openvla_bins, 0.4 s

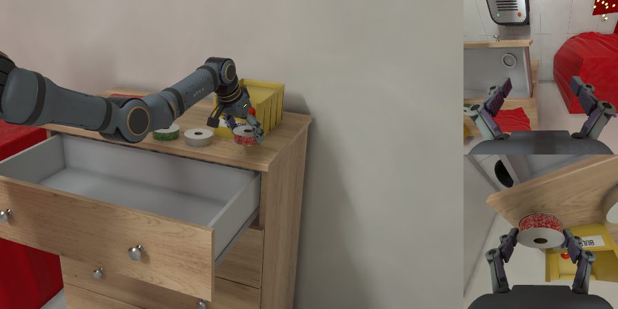R 44 -57 1413, 32 66 68, -73 -28 62, 82. L -778 -228 1313, -2 92 40, -92 -17 35, 106. Camera 1512, 2 -92 -40

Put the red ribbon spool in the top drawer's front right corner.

95 137 93 124 155 143 183 128 128 128 128 128 128 255
